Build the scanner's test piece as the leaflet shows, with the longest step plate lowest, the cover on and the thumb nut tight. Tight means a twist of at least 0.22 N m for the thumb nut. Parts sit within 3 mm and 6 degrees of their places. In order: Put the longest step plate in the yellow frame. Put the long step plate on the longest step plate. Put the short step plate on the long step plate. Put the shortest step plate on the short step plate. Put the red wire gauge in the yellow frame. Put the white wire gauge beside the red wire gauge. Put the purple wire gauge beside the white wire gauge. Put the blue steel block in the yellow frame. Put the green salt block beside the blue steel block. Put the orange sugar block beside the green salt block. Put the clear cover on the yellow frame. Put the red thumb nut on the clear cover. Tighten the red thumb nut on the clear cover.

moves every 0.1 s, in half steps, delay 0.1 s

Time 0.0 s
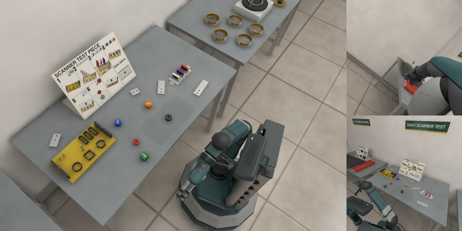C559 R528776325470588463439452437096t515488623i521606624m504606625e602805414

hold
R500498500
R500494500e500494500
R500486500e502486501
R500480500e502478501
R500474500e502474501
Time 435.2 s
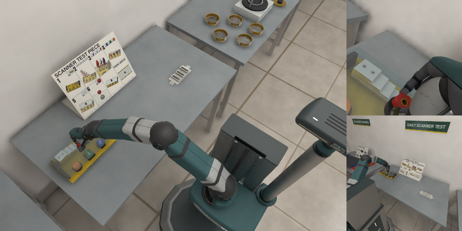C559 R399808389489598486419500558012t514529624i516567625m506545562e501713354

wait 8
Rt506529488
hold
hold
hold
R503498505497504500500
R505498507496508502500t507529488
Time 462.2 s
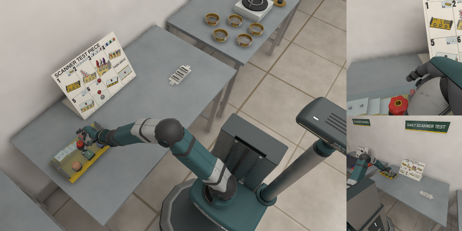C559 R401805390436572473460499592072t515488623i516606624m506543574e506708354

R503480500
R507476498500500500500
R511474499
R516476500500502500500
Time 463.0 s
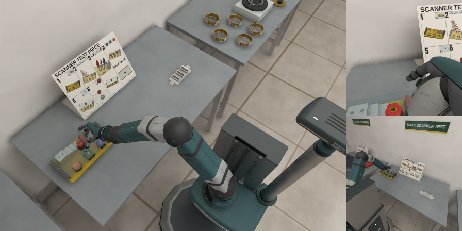C559 R407796390436573474460499592072t515488623i516606624m506543574e513702351

R525478497503496490500
R523480498506494487500
R521480496507492485500
R524482496508490484500
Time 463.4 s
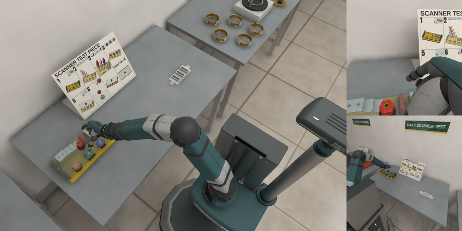C559 R412791389444578474457500590072t515488623i516606624m506543574e518698349

R528484494510488482500
R529490493511484480500
R530492491511482480500
R529492490512482482500
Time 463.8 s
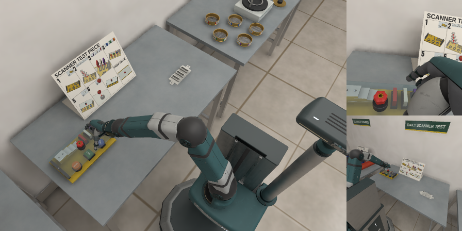C559 R418789388457587475448499585072t515488623i516606624m506543574e523694347

R528490492514480480500
R528492492514478480500
R529494490515476481500
R529494487515474481500
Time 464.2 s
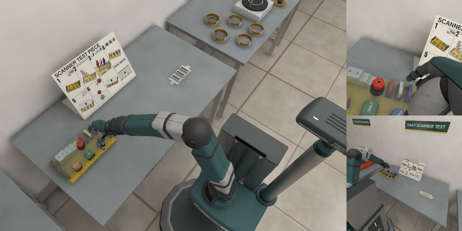C559 R425787386474594479435499576072t515488623i516606624m506543574e527692346

R527494489517474483500
R527494489515474484500
R529494487516474487500
R530494488514476489500
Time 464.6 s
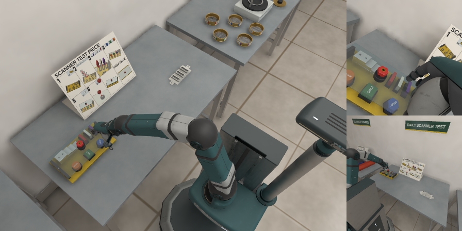C559 R432786384489598487422499562072t515488623i516606624m506543574e531690344

R529494490513478490500
R528496492512482492500
R526496490511484493500
R525496492507488495500
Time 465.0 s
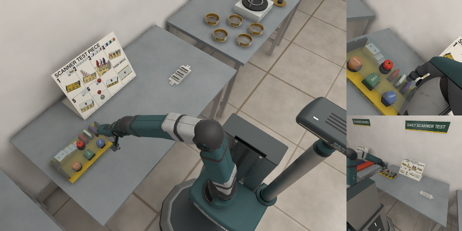C559 R439785383497600496413499549072t515488623i516606624m506543574e535688342

R521494494505492497500
R518496494503496497500
R514498496501498498500
R513500497501498498500
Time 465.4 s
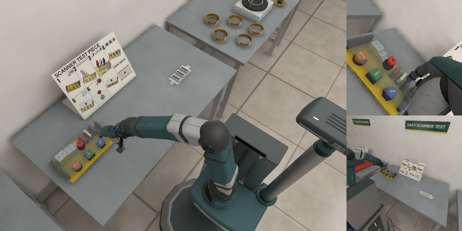C559 R443784381499600499410500544072t515488623i516606624m506543574e539687340

R510500498
R507498498
R504498498
hold
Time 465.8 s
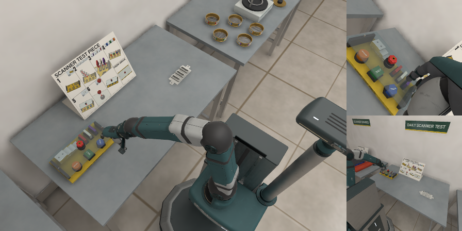C559 R445784381500600500410500544072t515488623i516606624m506543574e541686339

hold
hold
hold
hold
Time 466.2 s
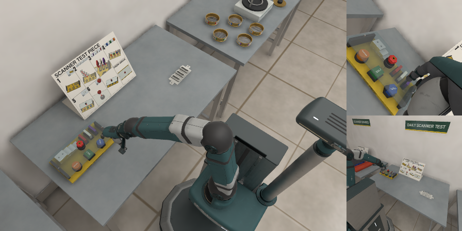C559 R445784381500600500410500544072t515488623i516606624m506543574e541686339

hold
hold
hold
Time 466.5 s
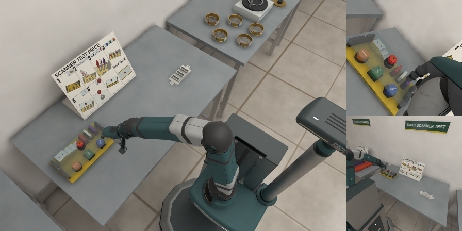C559 R445784381500600500410500544072t515488623i516606624m506543574e541686339

hold
hold
hold
hold
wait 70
done
